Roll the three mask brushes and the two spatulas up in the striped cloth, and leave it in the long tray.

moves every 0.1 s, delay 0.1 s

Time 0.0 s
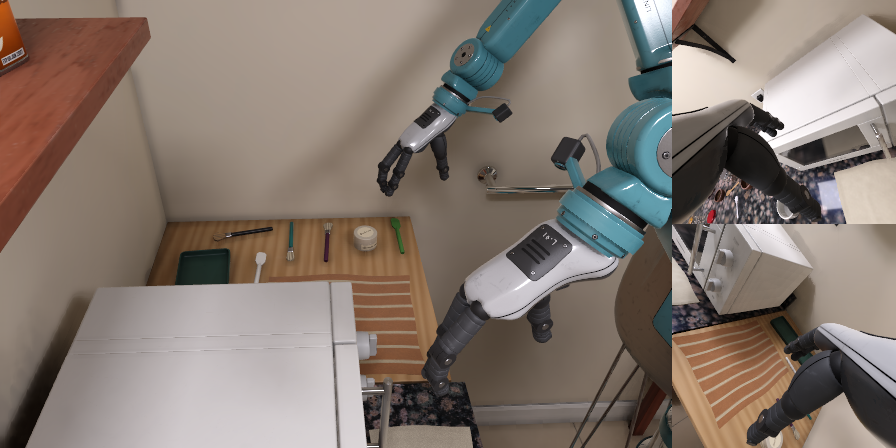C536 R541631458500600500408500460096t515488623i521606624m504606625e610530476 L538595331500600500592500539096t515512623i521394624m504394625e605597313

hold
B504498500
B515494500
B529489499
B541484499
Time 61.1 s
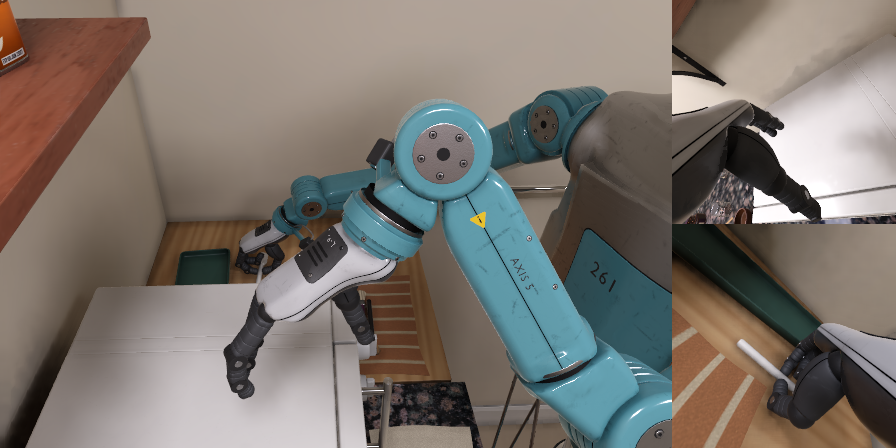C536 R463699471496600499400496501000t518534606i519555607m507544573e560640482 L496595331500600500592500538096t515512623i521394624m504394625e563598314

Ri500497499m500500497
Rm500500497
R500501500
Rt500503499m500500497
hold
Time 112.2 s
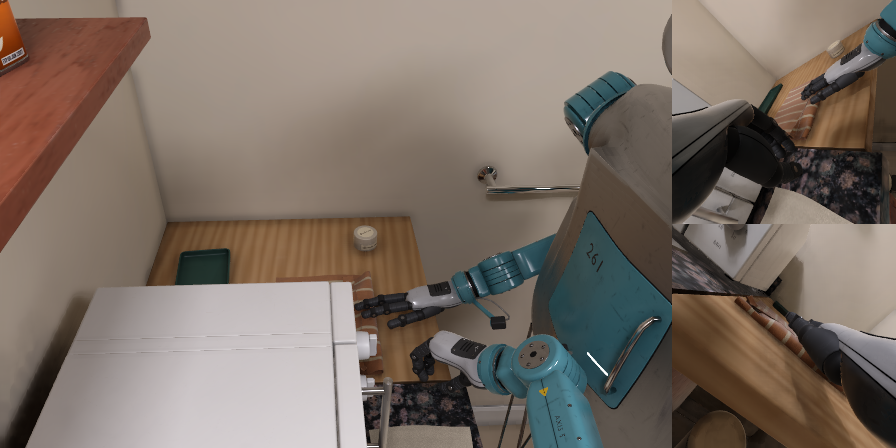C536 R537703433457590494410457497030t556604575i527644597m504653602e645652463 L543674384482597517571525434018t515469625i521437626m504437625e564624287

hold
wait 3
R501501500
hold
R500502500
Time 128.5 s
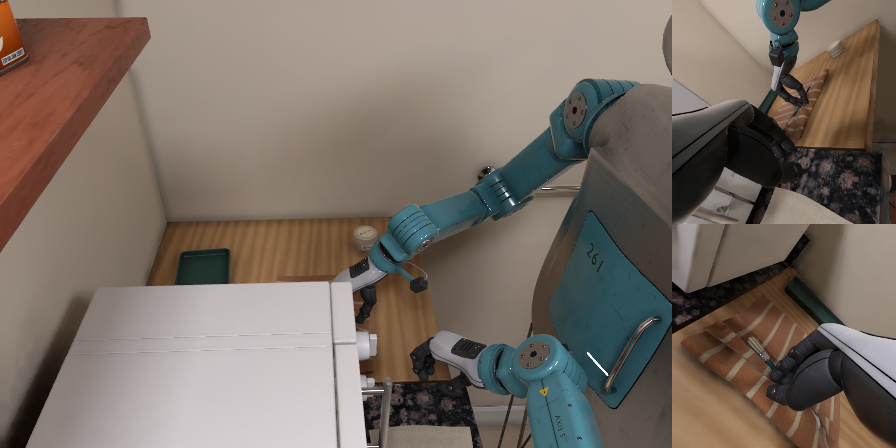C536 R512691431502600499400502496005t515533624i521551625m505556624e590653481 L543674384482597517571525434018t515469625i521437626m504437625e564624287

Rm500502501
R500502500500500500500t500505499m500500501
Rt501509498i499496498m500498500
Rt501512497i499495498m500498500
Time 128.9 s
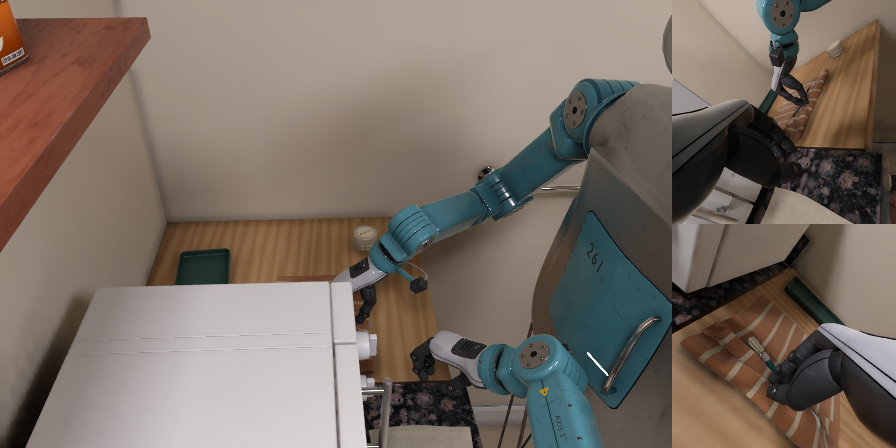C536 R512691431502600499400502496003t515533624i521548625m505555624e590653481 L543674384482597517571525434018t515469625i521437626m504437625e564624287

Rm500498500
Rt501512497
R500501501i499494498m500499500
Rm500499500
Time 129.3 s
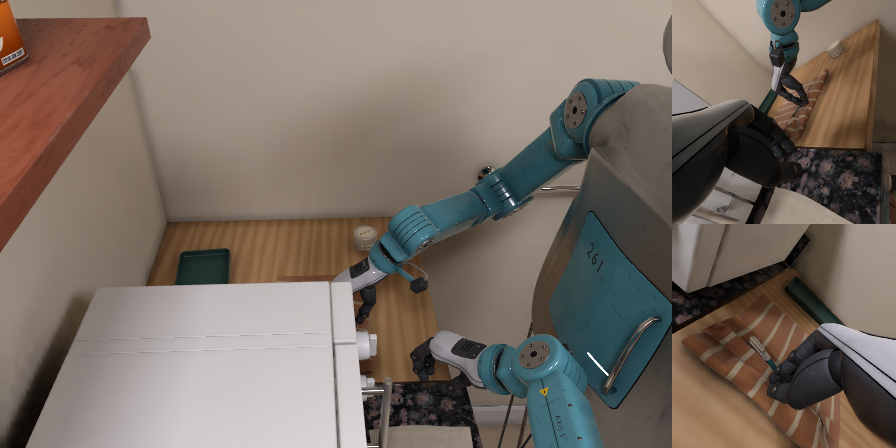C536 R512691431502600499400502496001t515535624i521548625m505553624e590653481 L543674384482597517571525434018t515469625i521437626m504437625e564624287

hold
R500501500
hold
R500500500t501513496i499491496m500498499
R500499500t502519493i499487494m500496498
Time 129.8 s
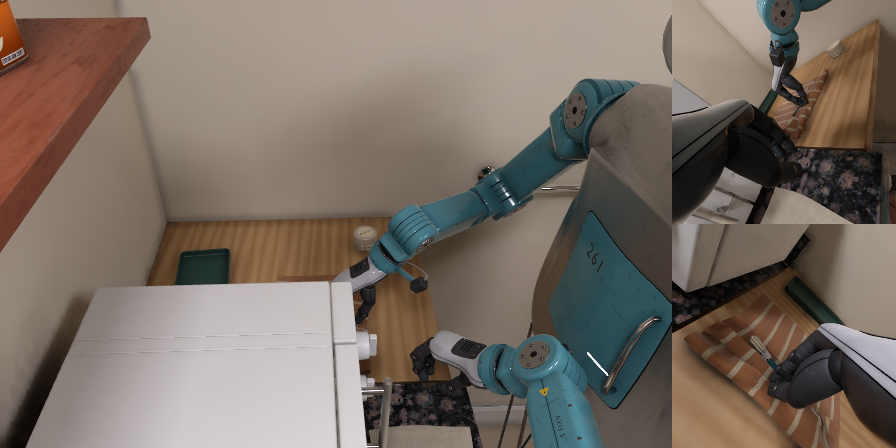C536 R512691431502600499400502496000t515536624i521549625m505552624e590653481 L543674384482597517571525434018t515469625i521437626m504437625e564624287

R501498500t502520493i499486494
R501496500
R502495500
R502494500t503517493i498485493m500498499
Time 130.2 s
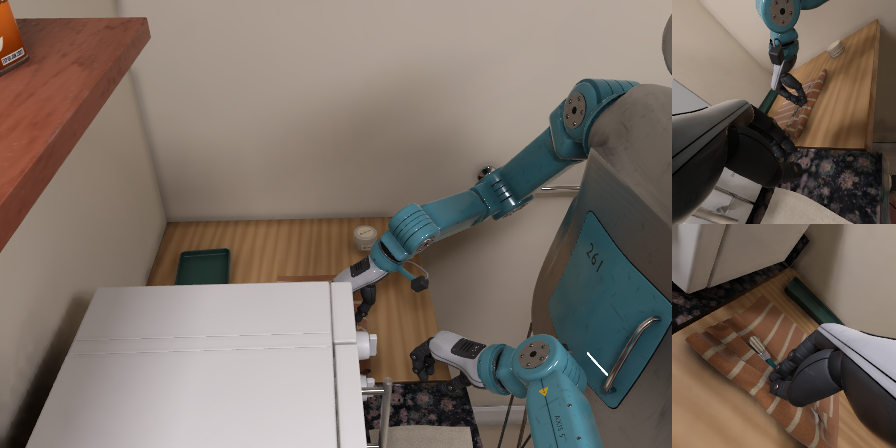C536 R513690431502600499400502496000t514539623i521549625m505550623e590653481 L543674384482597517571525434018t515469625i521437626m504437625e564624287

R502494500
R502493500
R502493500
R503494500
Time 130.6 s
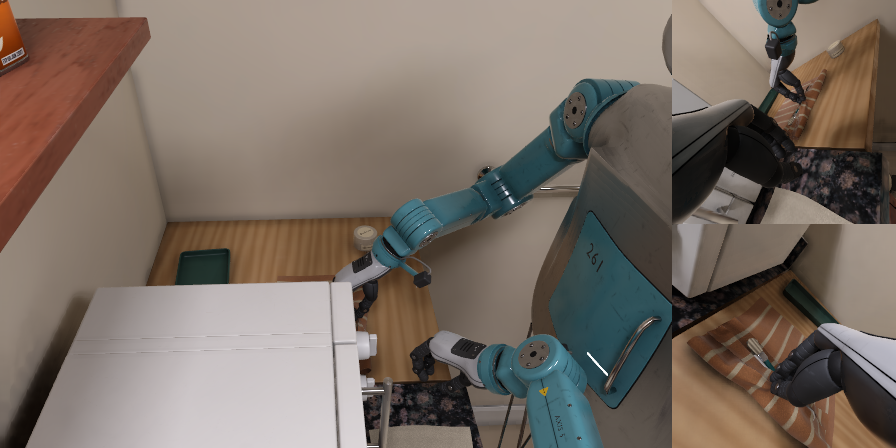C536 R514687431502600499400502496000t513540623i520550625m504550623e590652481 L543674384482597517571525434018t515469625i521437626m504437625e564624287

R503495500
R502496500
R501496500
hold
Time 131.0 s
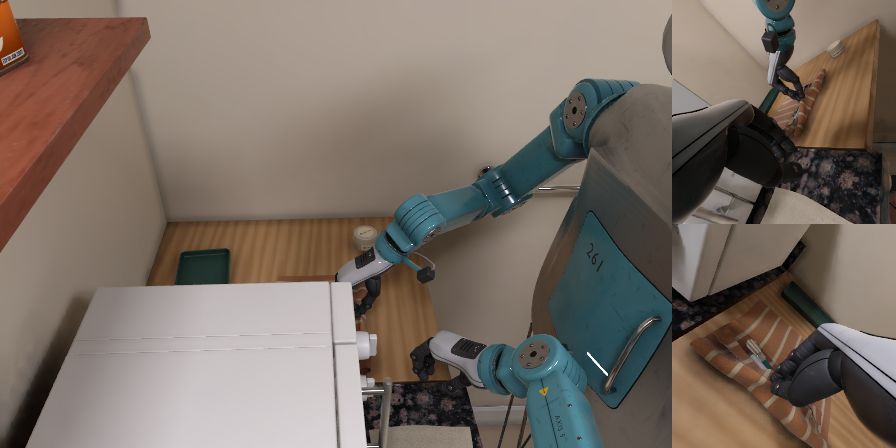C536 R515685431502600499400502496000t513540623i520550625m504550623e590652482 L543674384482597517571525434018t515469625i521437626m504437625e564624287

hold
hold
hold
hold
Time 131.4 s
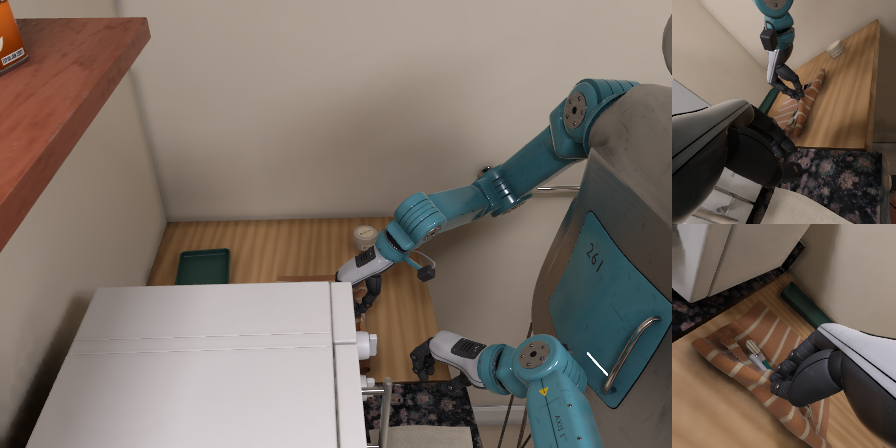C536 R515685431502600499400502496000t513540623i520550625m504550623e590652482 L543674384482597517571525434018t515469625i521437626m504437625e564624287

hold
hold
hold
hold
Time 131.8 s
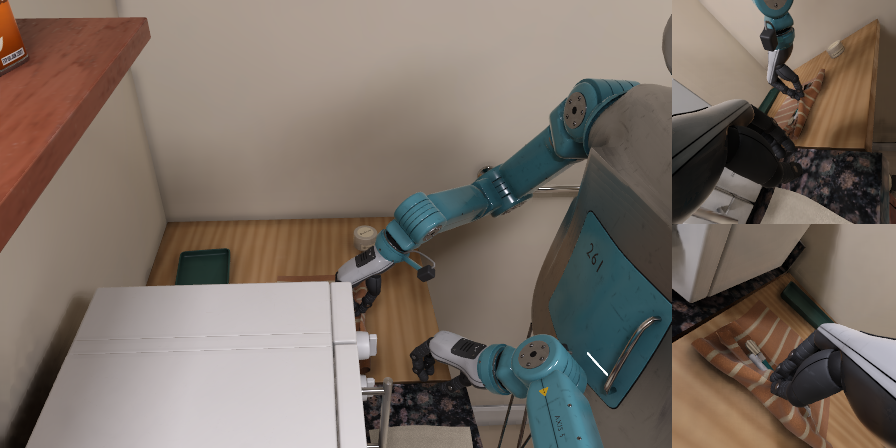C536 R515685431502600499400502496000t513540623i520550625m504550623e590652482 L543674384482597517571525434018t515469625i521437626m504437625e564624287

hold
hold
hold
hold
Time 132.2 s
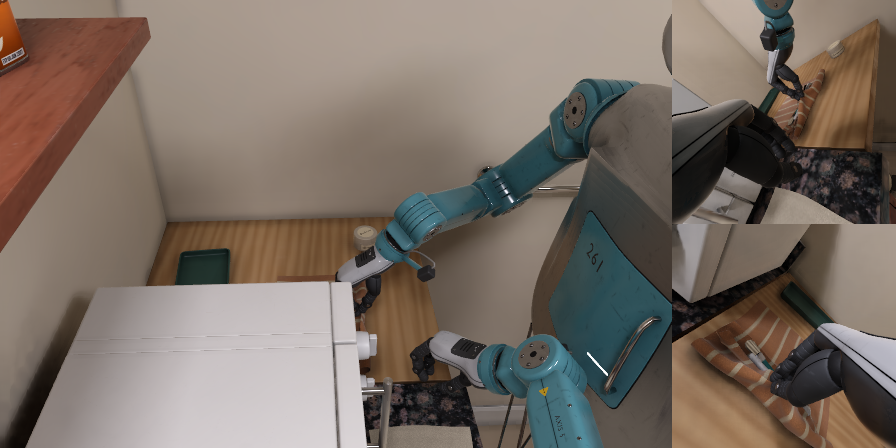C536 R515685431502600499400502496000t513540623i520550625m504550623e590652482 L543674384482597517571525434018t515469625i521437626m504437625e564624287

hold
R501499501
R501497501
R501496501
R502495501
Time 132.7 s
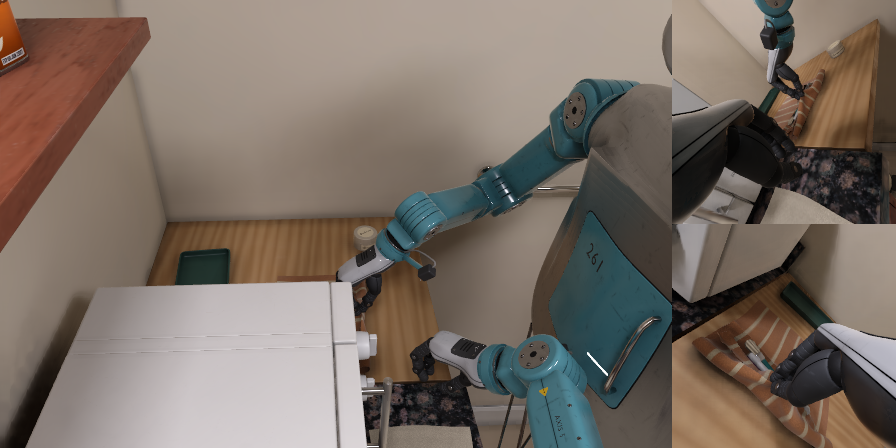C536 R515684431502600499400502496000t513540623i520550625m504550623e590652482 L543674384482597517571525434018t515469625i521437626m504437625e564624287

R503494500
R505494500
R505496500
R505497501
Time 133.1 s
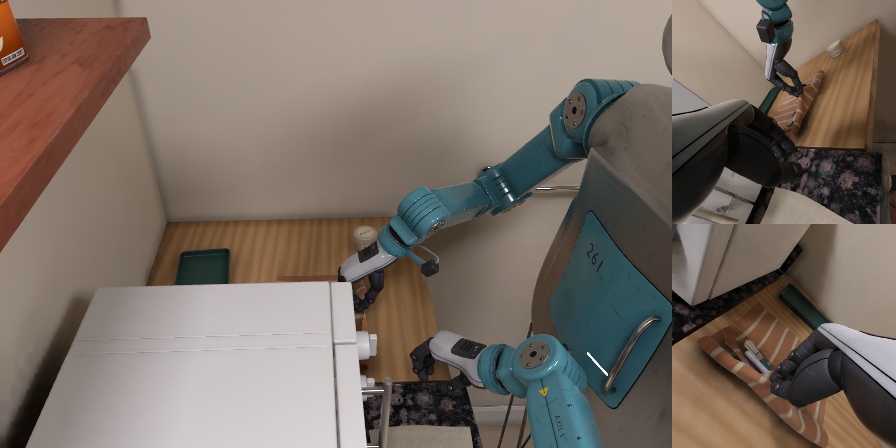C536 R516682431502600499400502496000t513540623i520550625m504550623e590651483 L543674384482597517571525434018t515469625i521437626m504437625e564624287

R506498501
R507500500
R507500500
R507499500
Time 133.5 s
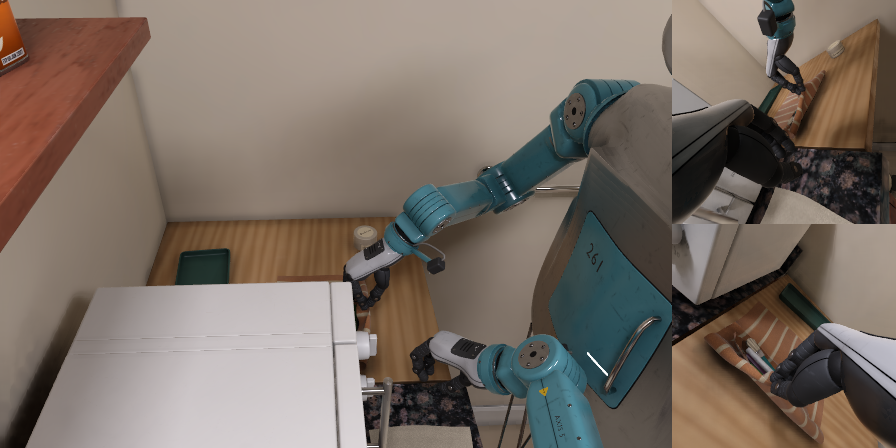C536 R519681432502600499400502496000t513540623i520550625m504550623e592651484 L543674384482597517571525434018t515469625i521437626m504437625e564624287

R506499500
R505499500
hold
hold
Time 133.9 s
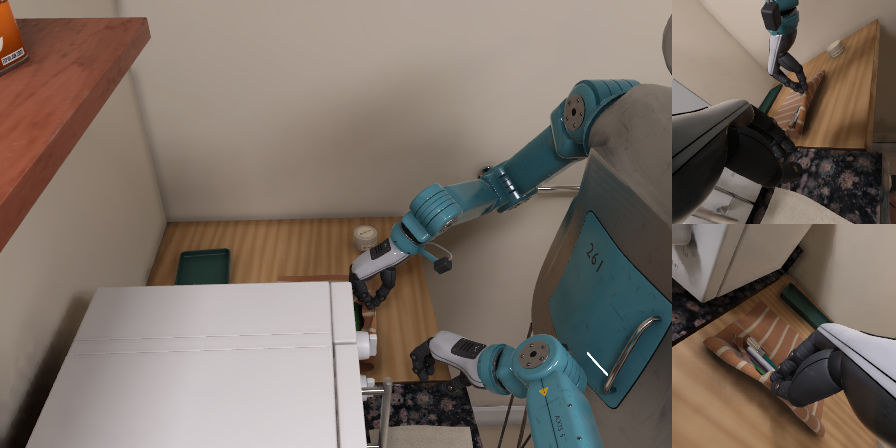C536 R521681432502600499400502496000t513540623i520550625m504550623e593651485 L543674384482597517571525434018t515469625i521437626m504437625e564624287

hold
hold
R498500500
R495500499500500499500
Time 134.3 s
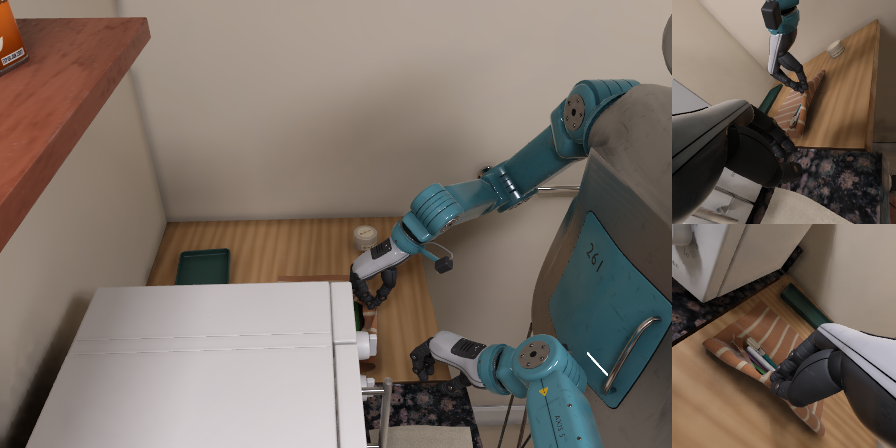C536 R521681432502600499400502496000t513540623i520550625m504550623e594651485 L543674384482597517571525434018t515469625i521437626m504437625e564624287

R492499499
R490499499500500499500
R488499500501501498500
R486499499
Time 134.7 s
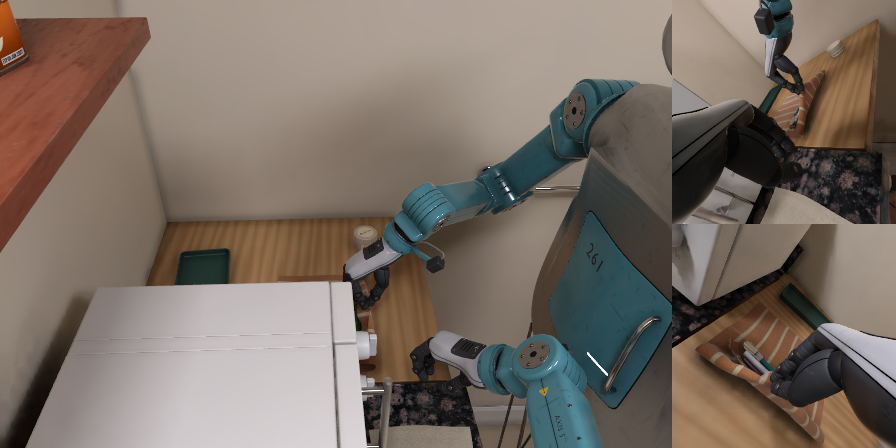C536 R518680431503600499400503496000t513540623i520550625m504550623e591651483 L543674384482597517571525434018t515469625i521437626m504437625e564624287

R485501499500500498500
R484503499500500497500
R484505500500501497500
R484507500500501497500
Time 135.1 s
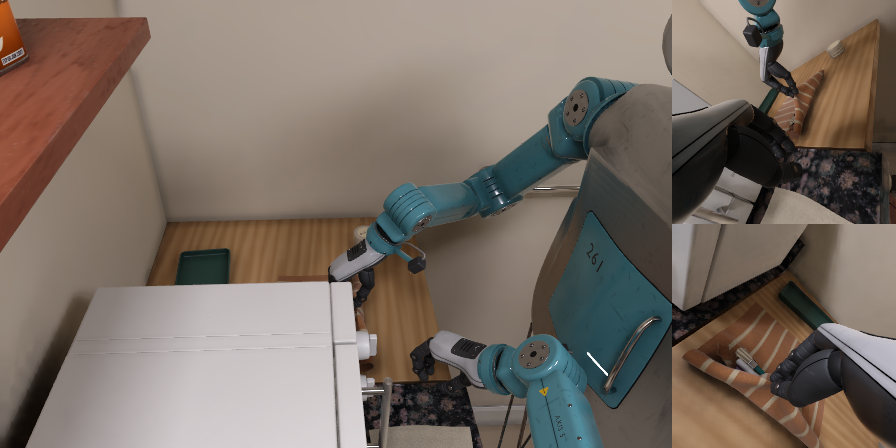C536 R511681431507600500400507497000t513540623i520550625m504550623e585651480 L543674384482597517571525434018t515469625i521437626m504437625e564624287

R485509499500501498500
R486509499500501498500
R488509500500501498500
R490509500500501498500
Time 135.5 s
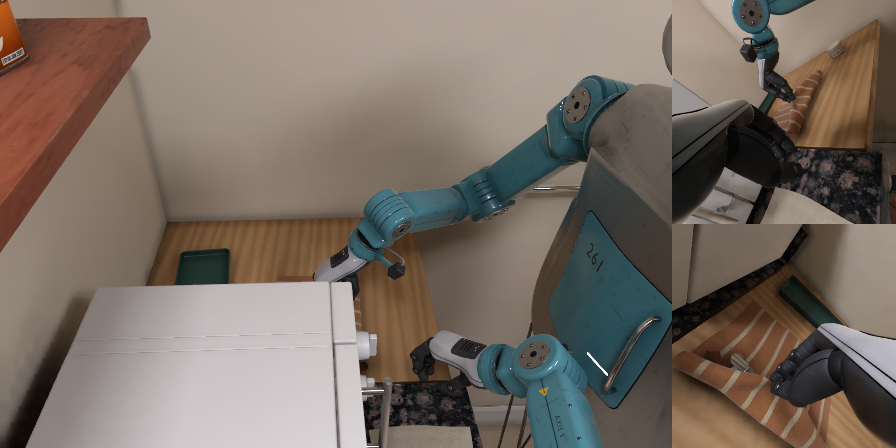C536 R505685431511599500401511499000t513540623i520550625m504550623e580651477 L543674384482597517571525434018t515469625i521437626m504437625e564624287

R492510500
R493509500500501499500
R495507500
R496504499
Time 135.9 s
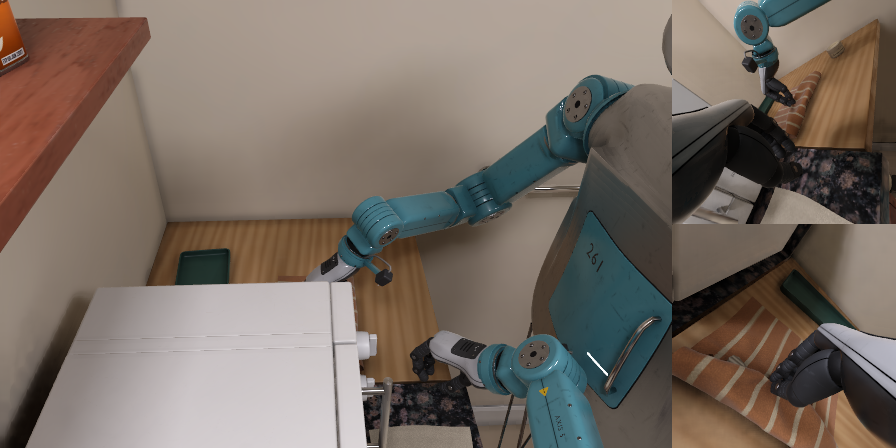C536 R502689431514599500401514500000t513540623i520550625m504550623e578652474 L543674384482597517571525434018t515469625i521437626m504437625e564624287

R498502499
hold
hold
hold
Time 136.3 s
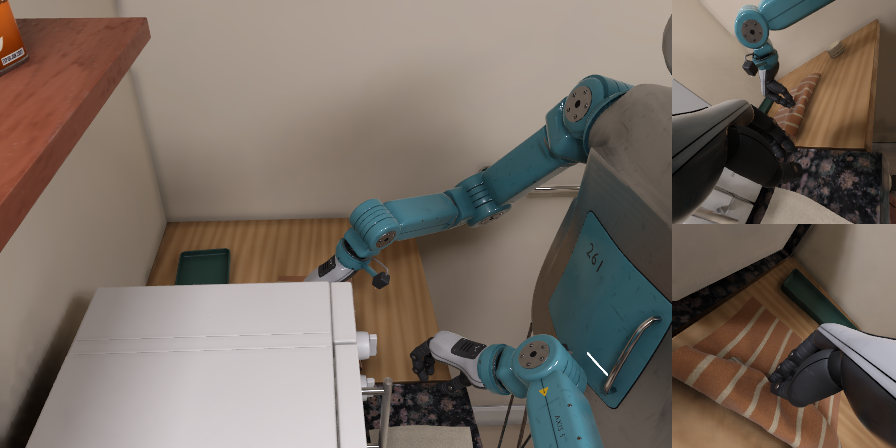C536 R501689431514599500401514500000t513540623i520550625m504550623e577652474 L543674384482597517571525434018t515469625i521437626m504437625e564624287

R500500501500500499500
R499500501
R496500501500500500500
R494501500
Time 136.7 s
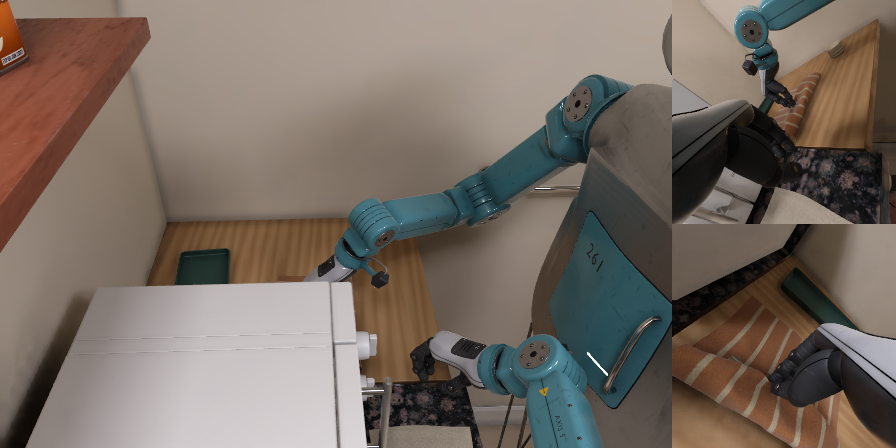C536 R501689431514599500401514500000t513540623i520550625m504550623e577652474 L543674384482597517571525434018t515469625i521437626m504437625e564624287

R491502500500500501500
R490503501
R491504501500500502500
R492505500
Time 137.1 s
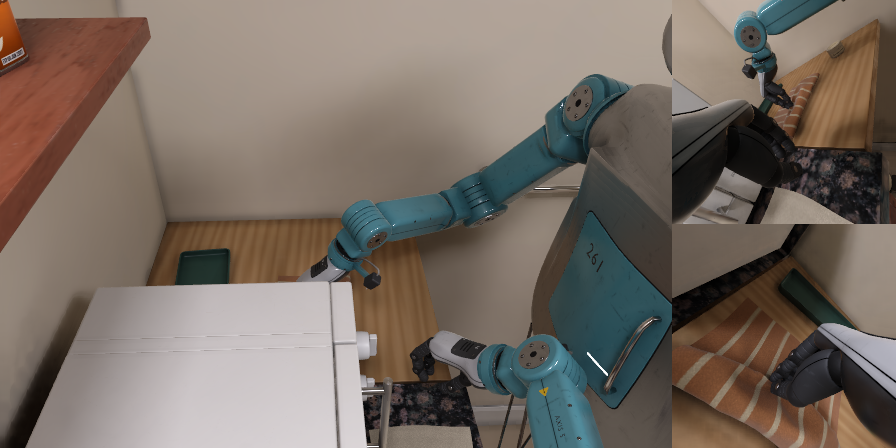C536 R497690431513599500401513500000t513540623i520550625m504550623e575651472 L543674384482597517571525434018t515469625i521437626m504437625e564624287

R494505499500500502500
R495504499500500502500
R497503500500500502500
R499502500
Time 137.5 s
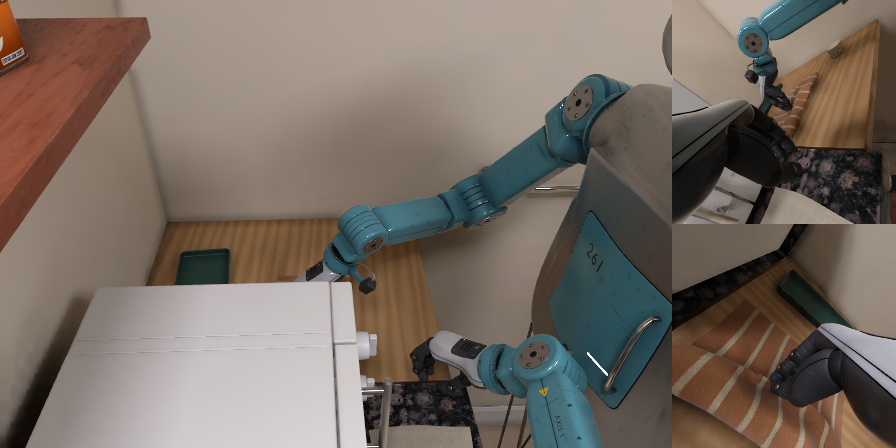C536 R495692431511599500401511500000t513540623i520550625m504550623e575652471 L543674384482597517571525434018t515469625i521437626m504437625e564624287

hold
hold
hold
hold
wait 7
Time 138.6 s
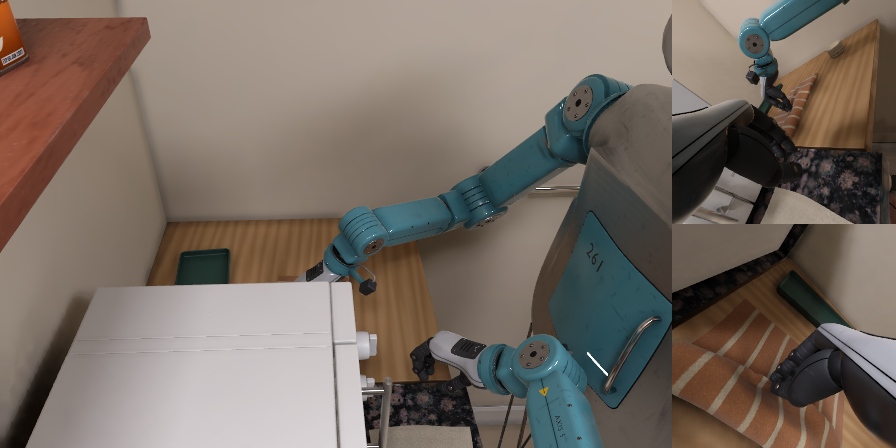C536 R495693431510600499400510500000t513540623i520550625m504550623e575652471 L543674384482597517571525434018t515469625i521437626m504437625e564624287

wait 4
R498498500500500501500t503514495i500488495m500500501
R496496500t502498499i501504500m500512502
R495493500500500502500t502479502i501521502m500523503
R496492499500500503500t502470502i500534501m500525502
R499488499500500504500t501473501i499525499m500518500
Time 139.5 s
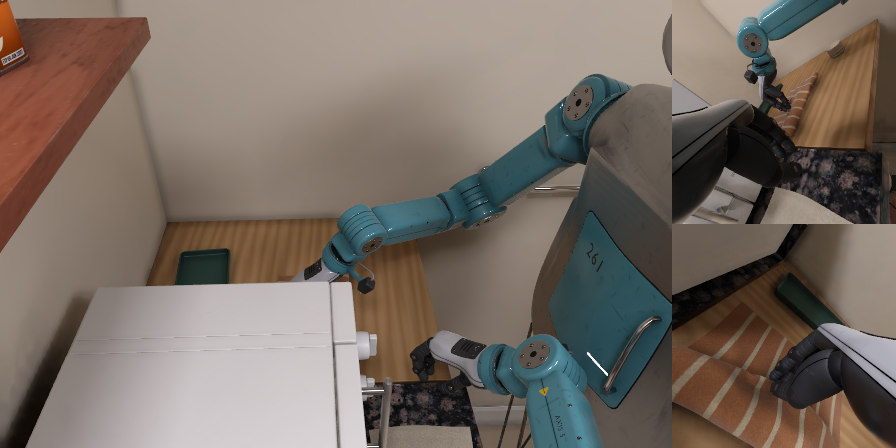C536 R493691431508600499400508500007t515536623i522555626m504561625e574651471 L543674384482597517571525434018t515469625i521437626m504437625e564624287

R503486500500500505500t500486499i499515498m500513499
R507487501500500506500t500495499
R510491500500500506500
R513495500500500506500
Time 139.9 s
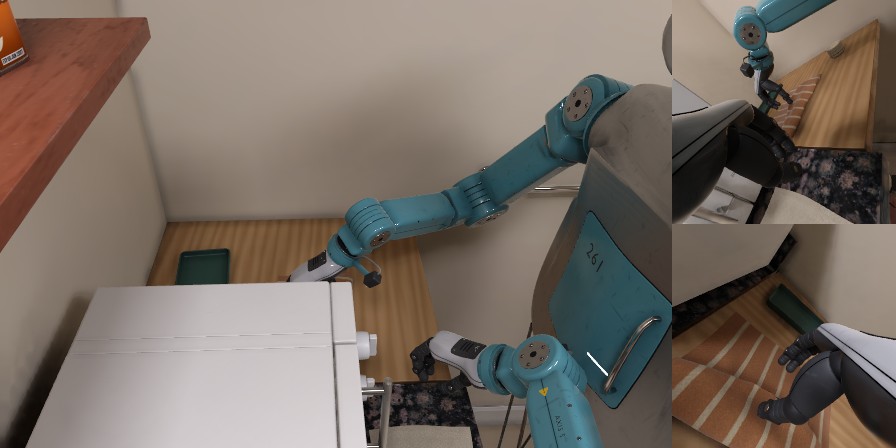C536 R494686431501600499400501500057t515511624i521582625m504582625e576652473 L543674384482597517571525434018t515469625i521437626m504437625e564624287

R516498500500500506500
R517502500500500505500
R516506500500500504500
R514509501500500504500e516501508
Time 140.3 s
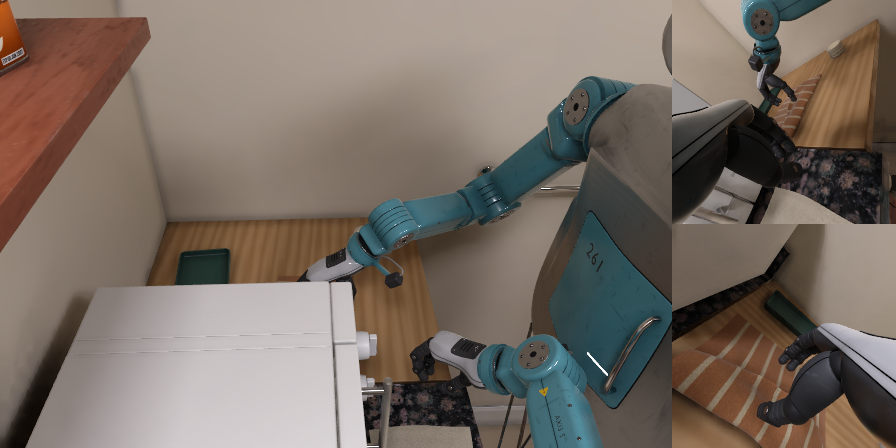C536 R500685431492600499400492500058t515510624i521583625m504583625e584653476 L543674384482597517571525434018t515469625i521437626m504437625e564624287

R511511501500499503500
R507512500
R503511499
R501510499
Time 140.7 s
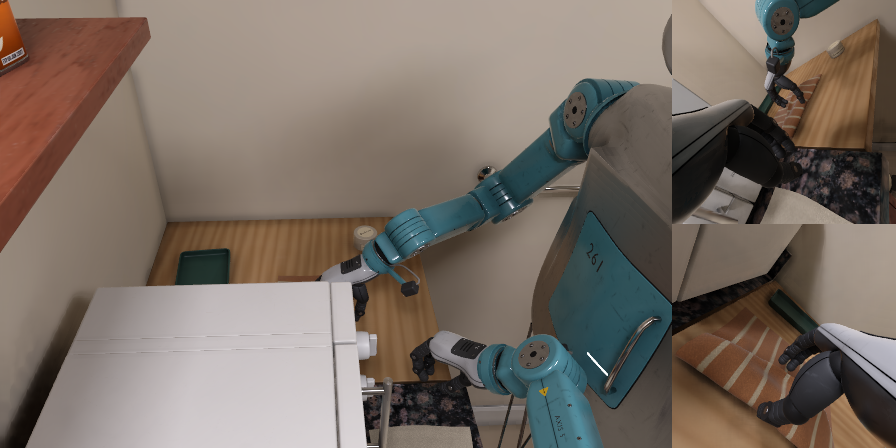C536 R504689431488599500401488499058t515510624i521583625m504583625e590654479 L543674384482597517571525434018t515469625i521437626m504437625e564624287

R500508500
R500506501
R501504500
R501503500
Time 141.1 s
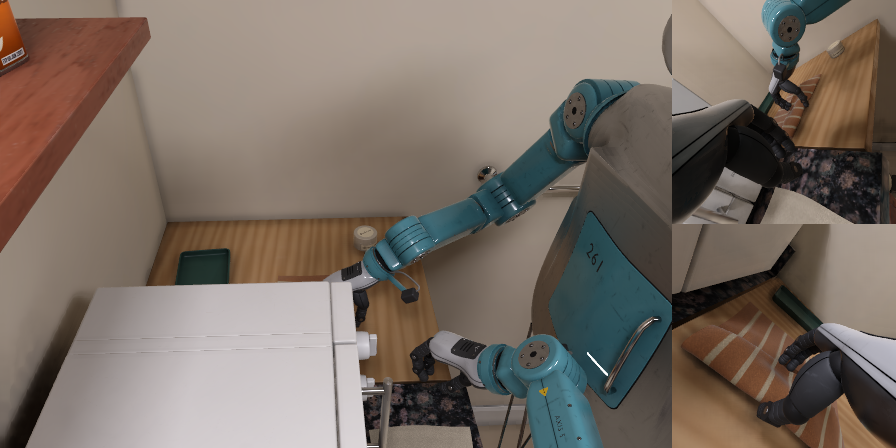C536 R505692431488599499401488499058t515510624i521583625m504583625e591654478 L543674384482597517571525434018t515469625i521437626m504437625e564624287

hold
hold
R501500500t500507500i500494500m500495500
R502499501t500513500i500489500m500489500
R503499500t500513500i500488500m500488500
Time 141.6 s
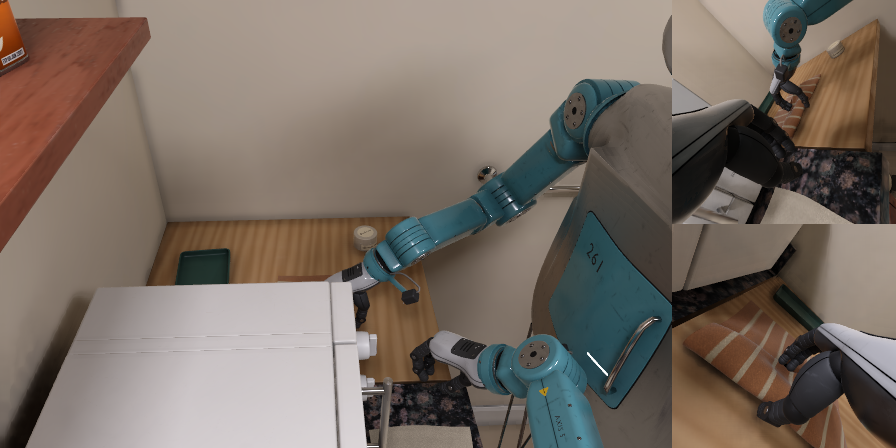C536 R505693431488599499401488499056t515511624i521582625m504582625e591654478 L543674384482597517571525434018t515469625i521437626m504437625e564624287

R504500500t500511500i500490500m500489500
R504500500t500502500i500498500m500499500
R503500500t500503499i500497499m500500499
Rt500504499i500497499m500499499
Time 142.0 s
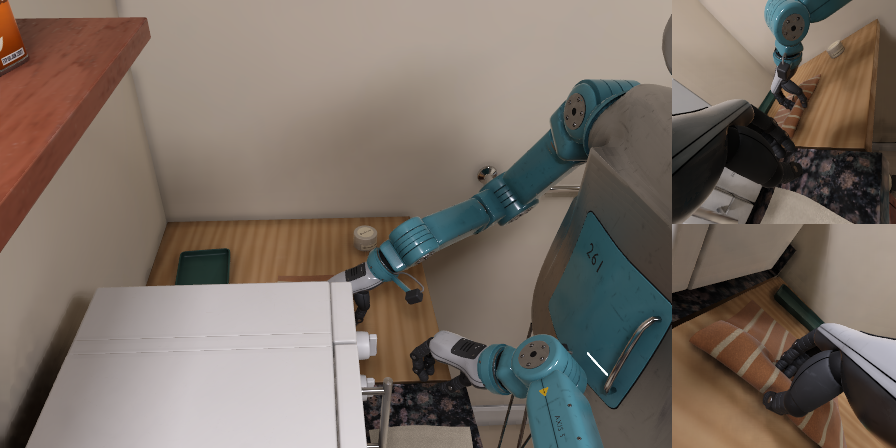C536 R507693431488599499401488499031t515524624i521569625m504570625e593654479 L543674384482597517571525434018t515469625i521437626m504437625e564624287

Rm500498500
hold
hold
R500500500i500498500m500499500
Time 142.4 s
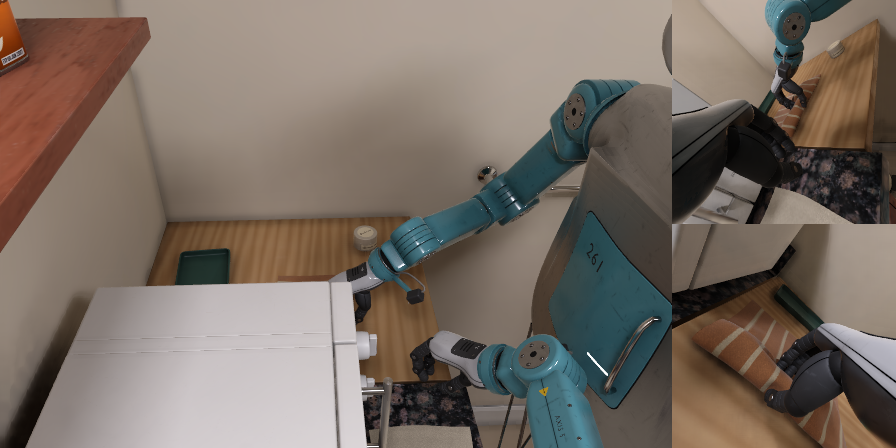C536 R507693431488599499401488499026t515527623i521567625m504569625e593654479 L543674384482597517571525434018t515469625i521437626m504437625e564624287

hold
Rt500501500
Ri500498500m500499500
Rt500502500
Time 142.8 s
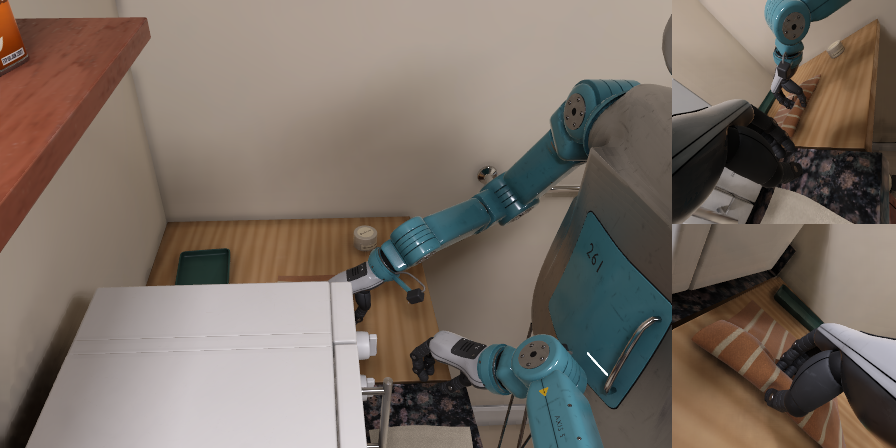C536 R507693431488599499401488499025t515527623i521566625m504569625e593654479 L543674384482597517571525434018t515469625i521437626m504437625e564624287

hold
Ri500498500m500499500
Rt500501500
Rt500501500m500499500
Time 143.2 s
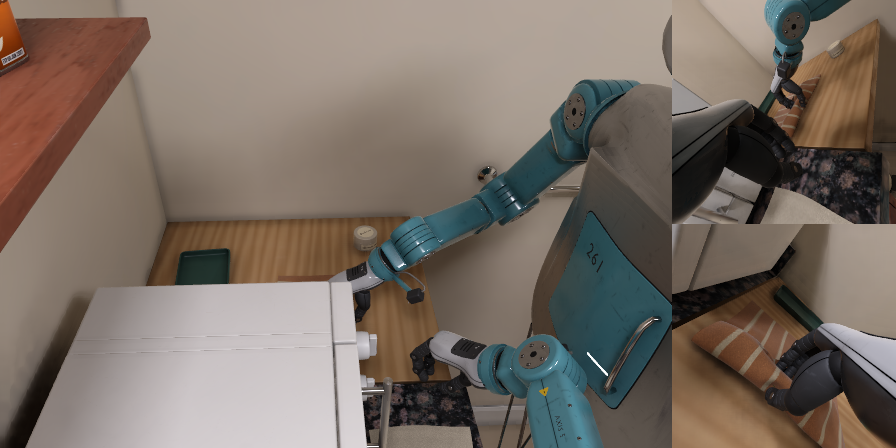C536 R507692431488599499401488499023t516529623i521566625m504568625e593654479 L543674384482597517571525434018t515469625i521437626m504437625e564624287

Ri500498500m500499500
hold
Ri500499500
Rt500499501
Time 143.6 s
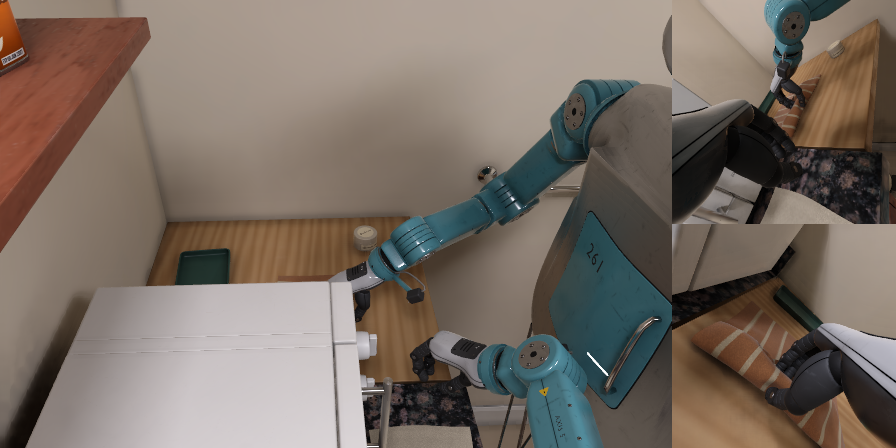C536 R507692431488599499401488499021t516529623i521565625m504567625e593654479 L543674384482597517571525434018t515469625i521437626m504437625e564624287

hold
hold
hold
Rm500499501
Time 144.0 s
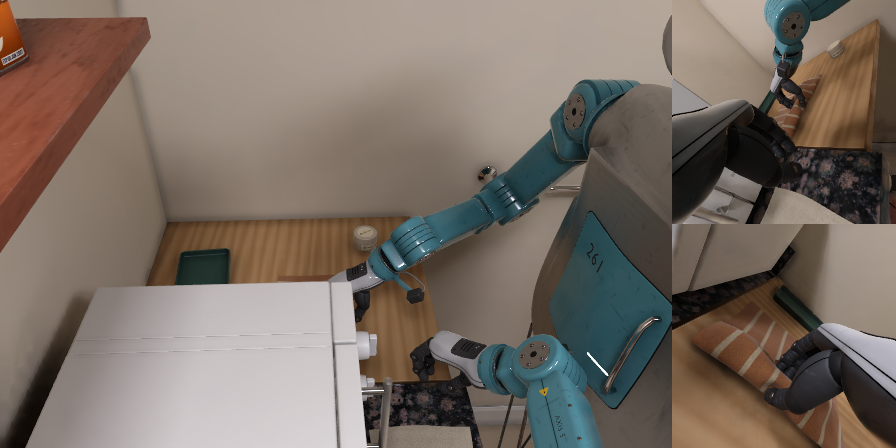C536 R507692431488599499401488499022t515528624i521565625m504566625e593654479 L543674384482597517571525434018t515469625i521437626m504437625e564624287

hold
hold
hold
hold
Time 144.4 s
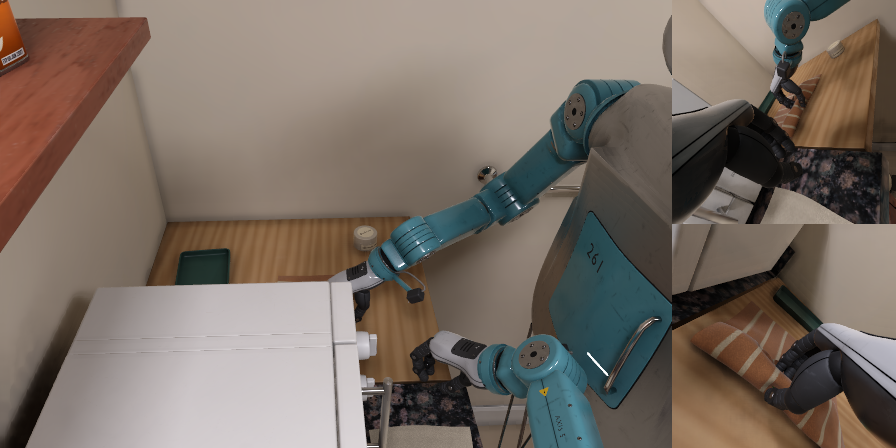C536 R507692431488599499401488499022t515528624i521564625m504565625e593654479 L543674384482597517571525434018t515469625i521437626m504437625e564624287

hold
Ri500499500
R500502500500501499500t500504499i500497500m500500501
R498502500500501496500t500505499
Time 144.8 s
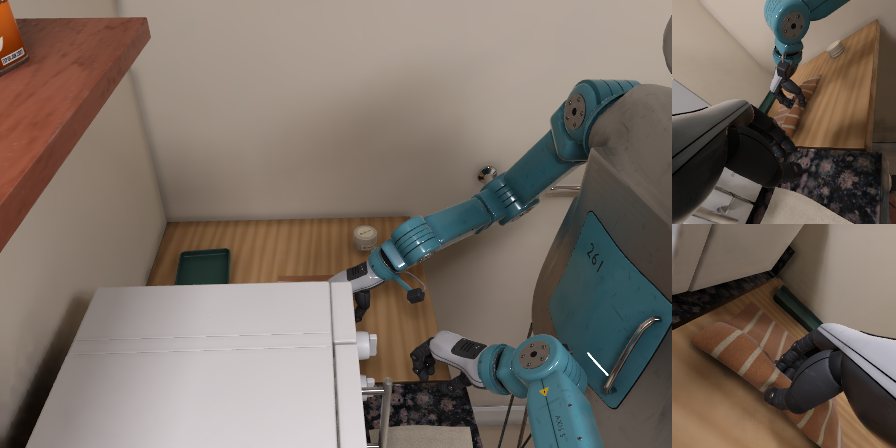C536 R507692431488599499401488499021t515528624i521564625m504564625e593654479 L543674384482597517571525434018t515469625i521437626m504437625e564624287

R496502500500500492500i500497499
R494501501500500488500t500504499i500497499m500499499
R493501501500500486500i500499500m500499500
R492499500500500485500
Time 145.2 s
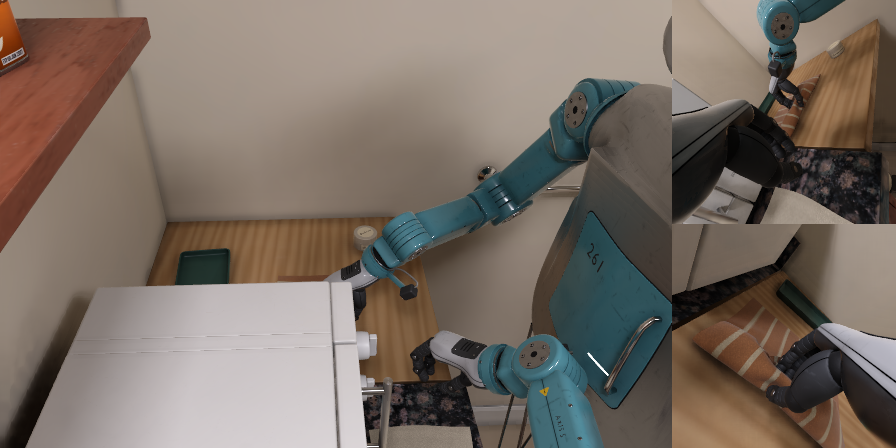C536 R506692431498600500400498500014t516532624i521560624m504562625e588654478 L543674384482597517571525434018t515469625i521437626m504437625e564624287

R492499500500500485500t500502500
R492500500500500485500
R492500499500499486500i500500501
R493501499500499486500m500501501
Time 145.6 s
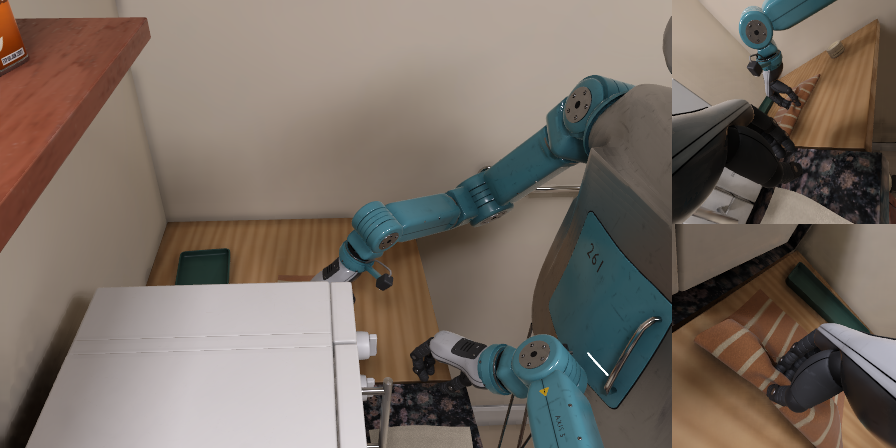C536 R504691431519598499402519500011t516533624i521559624m504560624e577652474 L543674384482597517571525434018t515469625i521437626m504437625e564624287

R493501500501500485500
R492501500501500485500
R493501500500500487500t499500500
R494501500500500489500
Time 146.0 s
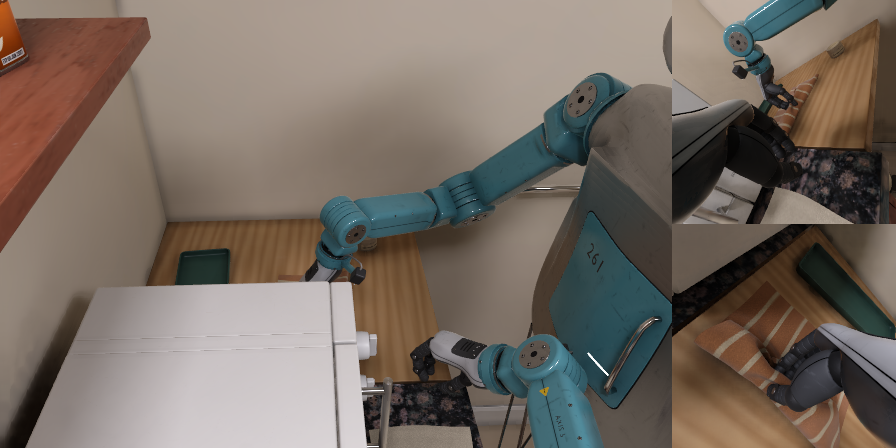C536 R501691431539592500408539499009t516534624i521557625m505559624e566648468 L543674384482597517571525434018t515469625i521437626m504437625e564624287

R495501500500500491500
R496502500500499493500
R497502501500500496500t500499500
R498502501500500498500
